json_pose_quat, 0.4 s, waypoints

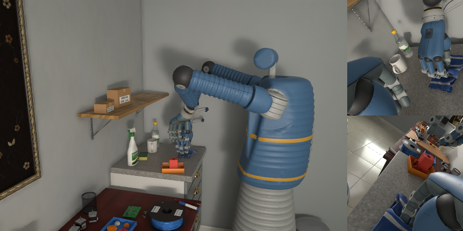R 595 -343 895, 0 0 -100, 6 100 0, 21, tips 27 53 195, 37 99 198, 7 101 198, -22 101 194. L 569 -79 1066, 0 0 -100, -77 64 0, 41, tips 27 -41 198, 37 -108 199, 7 -108 199, -22 -109 194. Camera 128 1709 1637, 26 -94 -21, -96 -27 0
{"right": {"position": [0.595, -0.343, 0.895], "rotation": [0.002, 0.029, 1.000, 0.001], "gripper": 0.021, "thumb": [0.027, 0.053, 0.195], "index": [0.037, 0.099, 0.198], "middle": [0.007, 0.101, 0.198], "ring": [-0.022, 0.101, 0.194]}, "left": {"position": [0.569, -0.079, 1.066], "rotation": [0.000, -0.424, 0.906, 0.002], "gripper": 0.041, "thumb": [0.027, -0.041, 0.198], "index": [0.037, -0.108, 0.199], "middle": [0.007, -0.108, 0.199], "ring": [-0.022, -0.109, 0.194]}}

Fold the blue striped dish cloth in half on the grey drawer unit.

{"right": {"position": [0.594, -0.343, 0.893], "rotation": [-0.001, 0.025, 1.000, -0.001], "gripper": 0.023, "thumb": [0.027, 0.050, 0.197], "index": [0.037, 0.098, 0.197], "middle": [0.007, 0.100, 0.198], "ring": [-0.022, 0.097, 0.194]}, "left": {"thumb": [0.027, -0.042, 0.198]}}
